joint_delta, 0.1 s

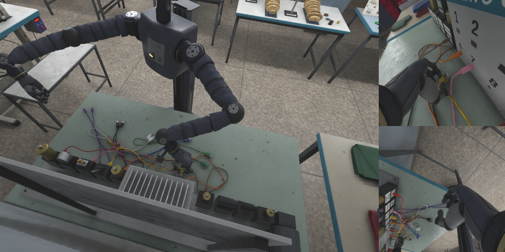R joints 86 29 -81 28 -66 98 -103, 656 -244 154, -24 91 -34, 9 -33 -94, 10, tips 18 29 107, 18 65 108, 6 43 74, -10 41 66, -22 40 59. L joints 63 71 -84 108 49 -103 161, 437 479 9, 23 11 -97, 45 -89 1, 4, tips 19 -33 106, 19 -59 109, 7 -45 63, -11 -43 56, -22 -42 51. Torso joints 660. Base. Camera 683 678 862, -46 -34 -82, -65 76 5

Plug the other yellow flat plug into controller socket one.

R501498500498500500500501t500500499i500501500m500500500r500500500l500500500 L497499498494497505499496t501480488i504520487r500500500l500500500 B500500500
